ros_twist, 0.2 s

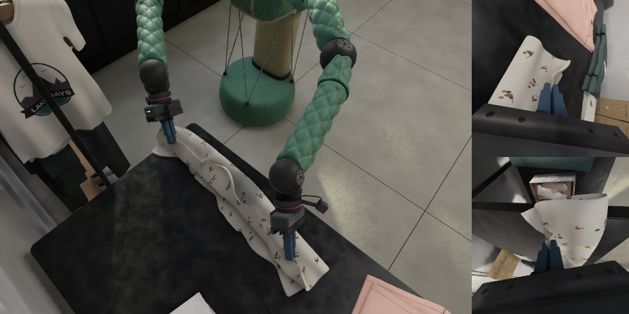R 996 413 875, 32 58 -75, -92 -1 -40, 3. L 1030 914 873, 50 57 -66, 80 -1 60, 3. Camera 1303 955 1680, -41 -36 -84, -67 74 2

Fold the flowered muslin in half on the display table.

right_twist: {linear: {x: -0.024, y: 0.057, z: -0.011}, angular: {x: 0.00, y: -0.23, z: 0.20}}
right_gripper: {position: 0.000}
left_twist: {linear: {x: -0.007, y: -0.044, z: -0.016}, angular: {x: 0.00, y: 0.18, z: -0.21}}
left_gripper: {position: 0.000}
